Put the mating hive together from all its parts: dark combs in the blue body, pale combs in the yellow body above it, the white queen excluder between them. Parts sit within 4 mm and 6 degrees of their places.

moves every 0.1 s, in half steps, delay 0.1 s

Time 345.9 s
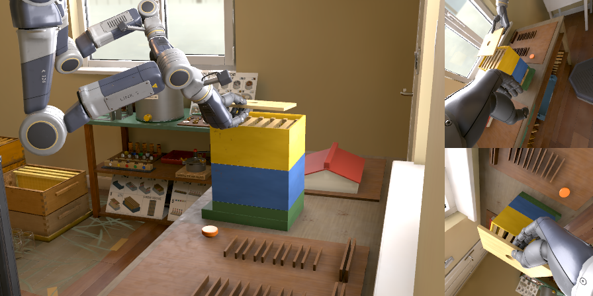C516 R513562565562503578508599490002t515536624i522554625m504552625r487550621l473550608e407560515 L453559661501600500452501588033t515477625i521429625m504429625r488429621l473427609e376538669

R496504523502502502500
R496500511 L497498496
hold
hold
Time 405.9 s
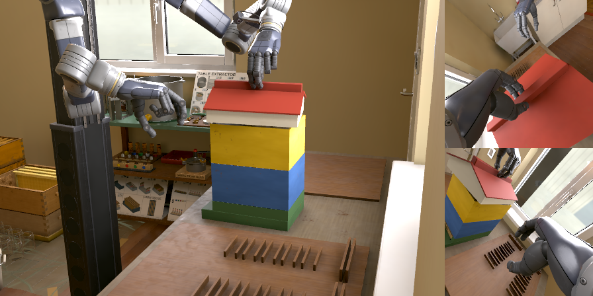C516 R468566540537593508591463518054t515512625i524581625m506581625r490541566l479539560e407560594 L525552595500600497536503593012t520466624i525438626m507441625r490457556l478458551e515528689

hold
hold
hold
hold
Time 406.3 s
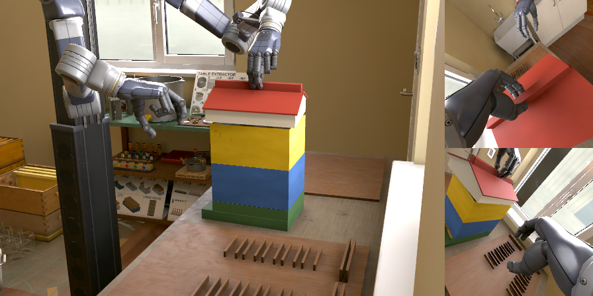C516 R468566541537593508591463518054t515512625i524581625m506581625r490541566l479539560e407560594 L525552595500600497536503593012t518466624i525439626m507440625r490457556l478458551e515528689

hold
hold
hold
hold
hold
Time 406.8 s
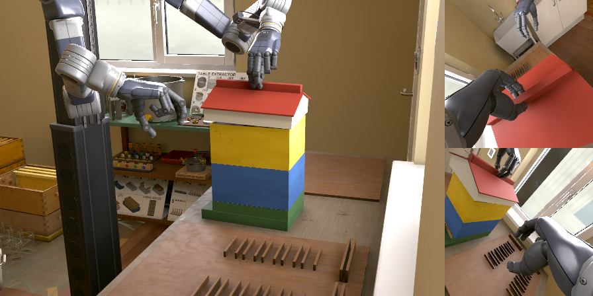C516 R468566540537593508591463518054t515512625i524581625m506581625r490541566l479539560e407560594 L525552595500600497536503593012t517466624i525439626m507439625r490457556l478458551e515528689

hold
Lt500468484i496518492
hold
hold
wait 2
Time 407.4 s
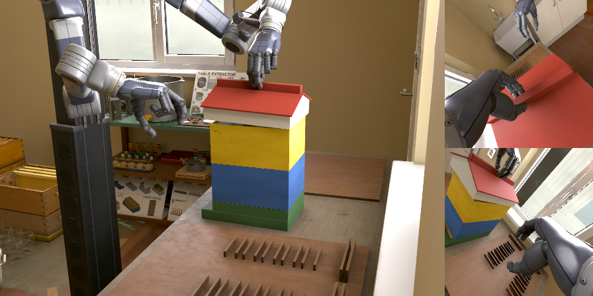C516 R468566540537593508591463518054t515512625i524581625m506581625r490541566l479539560e407560594 L525552595500600497536503593012t515466624i524440625m507439625r490457556l478458551e515528689

hold
hold
R497488515496496499500t500497500i500504500m500503500
R497476529491492496500
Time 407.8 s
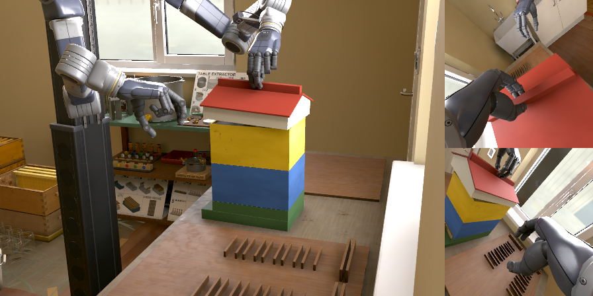C516 R468565541537593507591463519054t515512625i524581625m506581625r490541566l479539560e407560594 L525552595500600497536503593012t515466624i524440625m507439625r490457556l478458551e515528689

R500466543485488495500
R504458550480484494500
R507454556480482492500
R508458560480482492500 Lt503466484i497516493
